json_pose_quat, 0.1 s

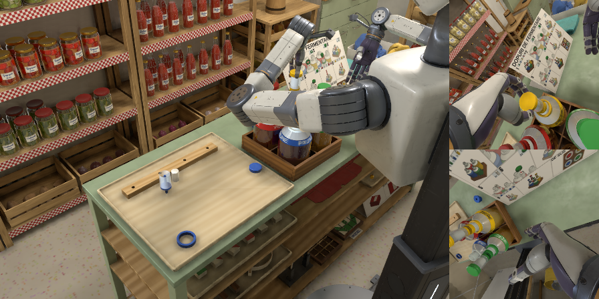R 576 -223 269, -58 75 -33, 37 -13 -92, 96, tips 15 -12 123, 21 106 124, 4 106 125, -13 107 122, -28 104 102. L 611 9 293, -2 -4 -100, -94 34 1, 37, tips 15 -19 124, 24 -72 125, 5 -70 125, -11 -42 56, -22 -42 51. Base. Camera -549 753 963, 74 -30 -61, -37 -93 0
{"right": {"position": [0.576, -0.223, 0.269], "rotation": [0.562, -0.741, -0.343, 0.128], "gripper": 0.096, "thumb": [0.015, -0.012, 0.123], "index": [0.021, 0.106, 0.124], "middle": [0.004, 0.106, 0.125], "ring": [-0.013, 0.107, 0.122], "little": [-0.028, 0.104, 0.102]}, "left": {"position": [0.611, 0.009, 0.293], "rotation": [0.020, 0.575, -0.818, 0.011], "gripper": 0.037, "thumb": [0.015, -0.019, 0.124], "index": [0.024, -0.072, 0.125], "middle": [0.005, -0.070, 0.125], "ring": [-0.011, -0.042, 0.056], "little": [-0.022, -0.042, 0.051]}, "base": [0.000, 0.000, 0.000]}

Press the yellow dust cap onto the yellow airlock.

{"left": {"position": [0.611, 0.009, 0.291], "gripper": 0.023, "thumb": [0.018, -0.055, 0.112], "index": [0.022, -0.054, 0.120], "middle": [0.006, -0.054, 0.119], "ring": [-0.011, -0.043, 0.056]}}
